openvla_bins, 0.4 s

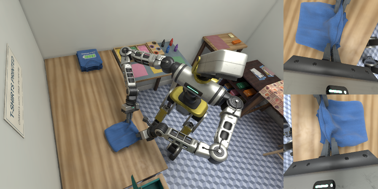R -85 174 1099, -12 93 34, -72 15 -67, 6. L -20 257 1044, -61 32 73, 72 -15 67, 5. Base. Camera 1028, 15 -61 -78

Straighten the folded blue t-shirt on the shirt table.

126 134 138 115 111 139 14 122 137 134 114 110 139 0 128 128 128
